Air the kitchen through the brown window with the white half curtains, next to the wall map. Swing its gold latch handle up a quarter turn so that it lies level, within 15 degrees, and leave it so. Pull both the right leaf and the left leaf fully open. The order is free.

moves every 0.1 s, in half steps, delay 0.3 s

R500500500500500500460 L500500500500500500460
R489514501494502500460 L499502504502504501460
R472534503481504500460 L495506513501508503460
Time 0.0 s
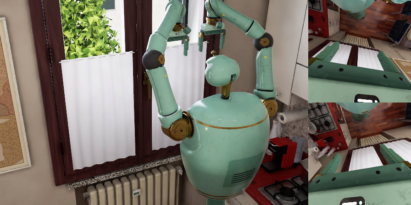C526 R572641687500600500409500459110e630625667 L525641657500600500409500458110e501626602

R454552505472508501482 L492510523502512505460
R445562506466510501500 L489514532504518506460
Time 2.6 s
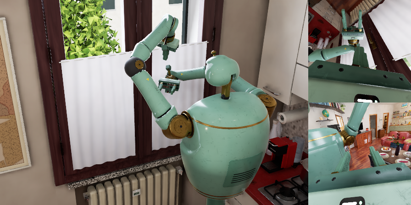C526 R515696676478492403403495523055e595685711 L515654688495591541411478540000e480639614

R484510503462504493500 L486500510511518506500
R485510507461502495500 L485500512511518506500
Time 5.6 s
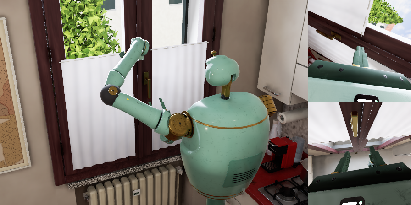C526 R502727718465423554408516464055e590749686 L477650709486537592489407536000e456664602

R488512534470498502500 L504494537508498513500
R490508528477498500500 L505494529505498510500
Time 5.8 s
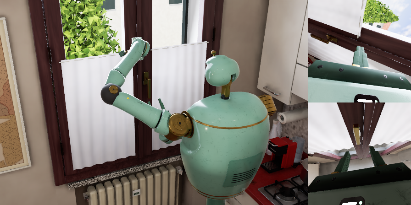C526 R500729723465431564409510460055e589749685 L476649712483533593495405532000e457663604

R493504519485498499500 L504496518502498505500
hold
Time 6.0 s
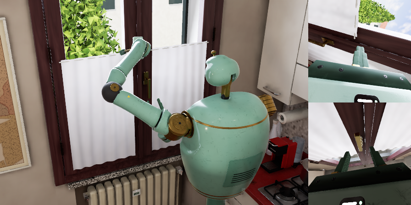C526 R499731727465439571409504459055e588749685 L476648717480529594500404529000e457663607

R500498500498500499500 L503498499
hold
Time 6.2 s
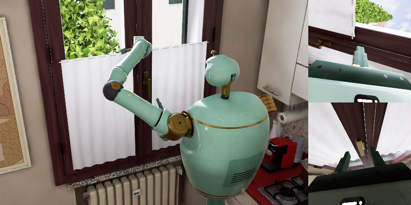C526 R498731729464444575409501458055e588748685 L476648720479528594502404529000e458662609

R501500498
hold
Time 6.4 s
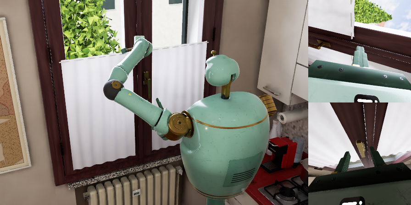C526 R498731729464444575409501458055e588748685 L477648719479528594502404529000e458662609

R499492504498500499500
R486466523488500498500
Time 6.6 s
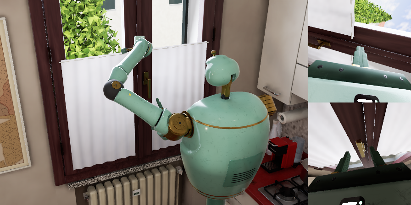C526 R498731729464444575409501458055e588748685 L477647719479527594502404528000e458662609

R476444540480500495494
R472450543480500491500
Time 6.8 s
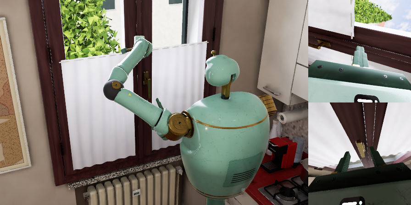C526 R497730730464446576409501458055e588748685 L477647719479527594502404528000e458662609

R478470539482500492488
R485482531486500493500
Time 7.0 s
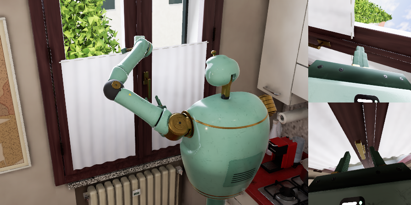C526 R494724735463452580409500458049e587745687 L477647719479527594502404528000e458662609

R493490521491500495500
hold
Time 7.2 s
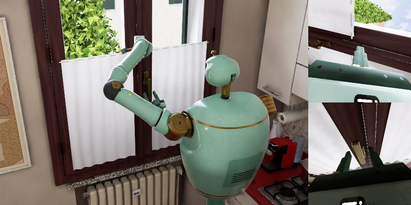C526 R492721739462459583409500458039e585742688 L476647719479527594502404528000e458662609

R499500502498500499500
hold
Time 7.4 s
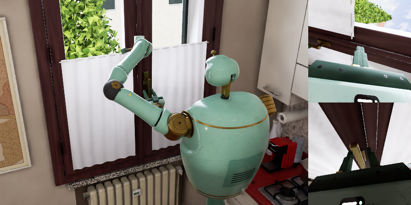C526 R491720741462461584409500458039e584740689 L476647719479527594502404528000e458662609

R501498498500500500461
hold
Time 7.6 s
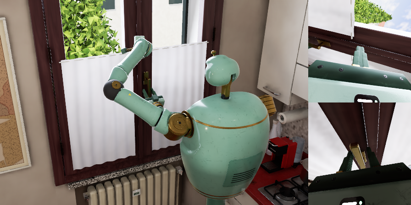C526 R491720741461462584409500458039e584740689 L477647719479527594502404528000e458662609

hold
hold
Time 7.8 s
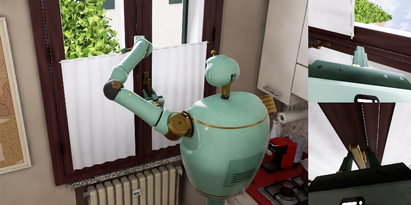C526 R491720742462462584409500459019e584740689 L477647719479527594502404528000e458662609

R496500499501498498500
R502500501504498489500e516498520
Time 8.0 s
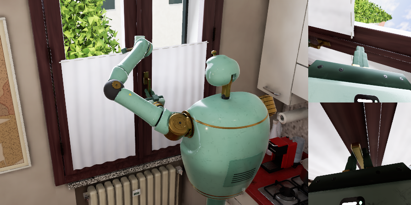C526 R492720742462462584409500459018e584740689 L477647719479527594502404528000e458662609

R509500503507498479500
R514498507510498470500
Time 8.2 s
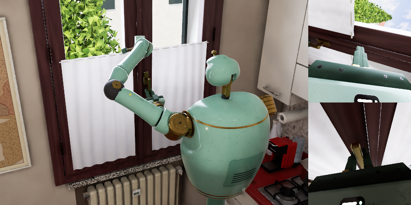C526 R491720742461462584409500458018e585740689 L477647719479528594502404528000e458662609

R516496508514500465500
R516494508514500465500
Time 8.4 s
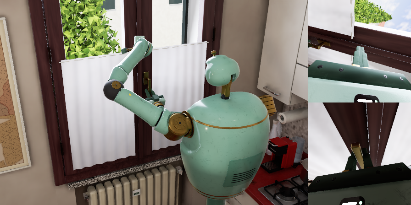C526 R493720742458463583410510459018e587740692 L477647719479527594502404528000e458662609

R516492508516498465500
R516490508516498465500
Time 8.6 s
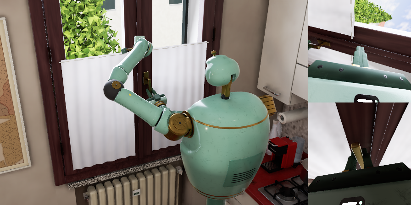C526 R495720743454464581411521459018e592740696 L477647719479527594502404528000e458662609

R516488508516498465500e541478542
R515488505516498467500e537472540
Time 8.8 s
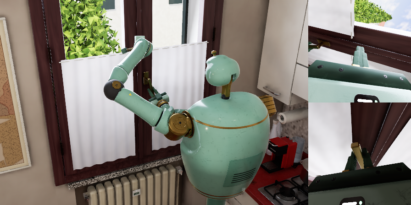C526 R497719744449466579416538462018e596740700 L477647719479527594502404528000e458662609

R513486506516498467500
R513484506517498468500
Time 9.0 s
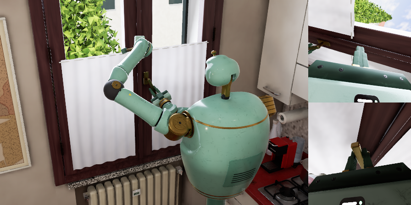C526 R499718745444469577422551464018e601738704 L477647719479527594502404528000e458662609

R513482505517498468500
R511480504517496468500
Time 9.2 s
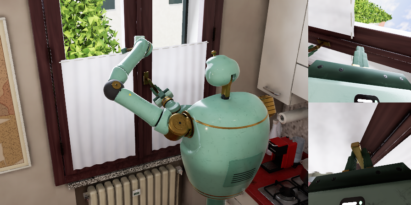C526 R500717746442471576427559466018e604735708 L477647719479527594502404528000e458662609

R511480504519496469500
R509478503519494469500
